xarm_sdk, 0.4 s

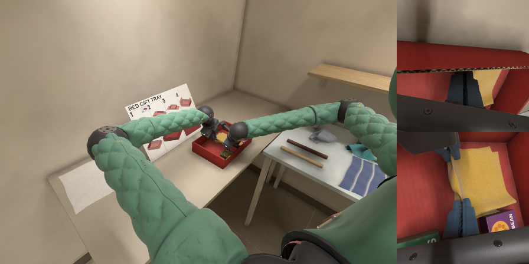R 767 -166 32, 57 -15 -81, 39 -82 42, 2. L 845 -128 30, 13 -40 -91, 38 -82 42, 3. Base. Camera 79 349 701, 73 -36 -58, -42 -91 3
right.set_servo_cartesian([766.8, -165.6, 31.6, 152.3, -24.3, 37.7])
right.set_gripper_position(18)
left.set_servo_cartesian([844.6, -128.0, 30.2, 155.2, 2.5, 23.5])
left.set_gripper_position(23)
base.move(0.0, 0.0, 0.0)

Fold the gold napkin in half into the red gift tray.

right.set_servo_cartesian([765.8, -163.6, 36.6, 152.4, -24.3, 37.6])
right.set_gripper_position(219)
left.set_servo_cartesian([844.6, -126.2, 35.2, 154.9, 2.8, 23.5])
left.set_gripper_position(216)
